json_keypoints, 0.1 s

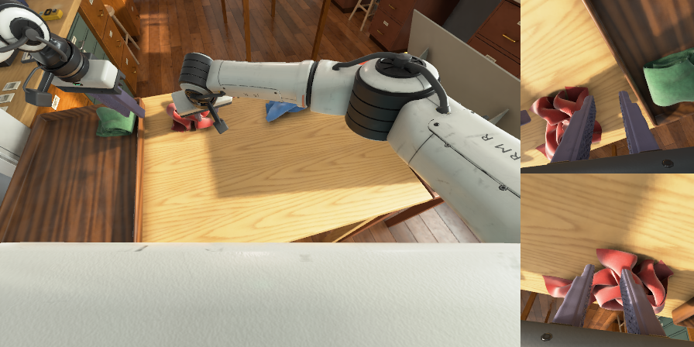R 599 167 67, 51 22 -83, -39 92 0, 35. L 556 351 118, 31 -5 -95, 10 99 -2, 32. Base. Head 0 60. Camera 137 0 504, 50 0 -87, 0 -100 0
{"right": {"points": [537.6, 140.7, 167.0, 609.9, 141.6, 67.4, 588.2, 192.3, 67.3]}, "left": {"points": [517.9, 357.3, 231.6, 558.2, 376.8, 117.2, 553.1, 325.0, 118.5]}, "base": [0.0, 0.0, 0.000], "head": [0.001, 1.046]}

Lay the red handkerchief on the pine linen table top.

{"right": {"points": [538.7, 144.1, 163.0, 612.7, 146.2, 64.7, 591.1, 196.3, 64.6]}, "left": {"points": [518.5, 353.1, 228.1, 563.5, 368.1, 115.0, 551.8, 318.9, 115.1]}, "base": [0.0, -0.1, 0.000]}
